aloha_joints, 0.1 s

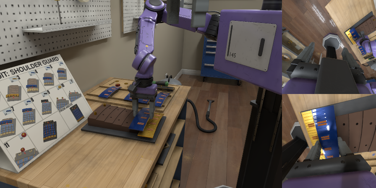R joints 110 35 50 109 79 69 -5, 457 -143 63, 0 0 -100, 78 -62 0, 56. L joints 165 7 22 85 19 -102 53, 485 157 434, 0 0 -100, 0 -100 0, 94. Torso joints 738. Base. Camera 762 610 462, -34 -87 -36, -93 36 1
[2.888, 0.130, 0.386, 1.479, 0.339, -1.777, 0.922, 1.00, 1.916, 0.615, 0.879, 1.899, 1.376, 1.205, -0.086, 0.59, 0.738, 0.000, 0.000, 0.000]

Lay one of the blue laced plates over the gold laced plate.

[2.888, 0.130, 0.386, 1.479, 0.339, -1.777, 0.922, 1.00, 1.911, 0.616, 0.876, 1.898, 1.372, 1.200, -0.084, 0.47, 0.738, 0.000, 0.000, 0.000]
